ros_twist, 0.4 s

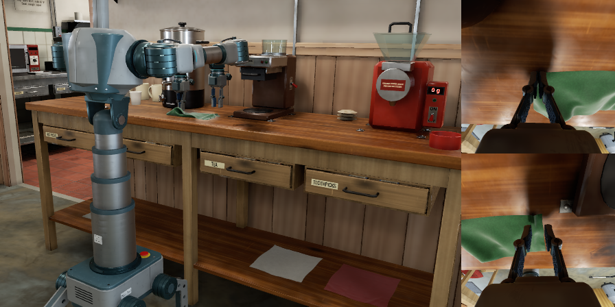R 593 -88 959, 0 0 -100, 0 -100 0, 24. L 593 121 922, 0 0 -100, 0 -100 0, 2. Base. Camera -1061 -1145 1226, 83 49 -25, 51 -86 1

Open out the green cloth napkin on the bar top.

right_twist: {linear: {x: -0.001, y: 0.061, z: 0.038}, angular: {x: 0.00, y: 0.00, z: 0.00}}
right_gripper: {position: 0.022}
left_twist: {linear: {x: 0.001, y: 0.064, z: 0.000}, angular: {x: 0.00, y: 0.00, z: 0.00}}
left_gripper: {position: 0.001}
cmd_vel: {linear: {x: 0.000, y: 0.000}, angular: {z: 0.000}}
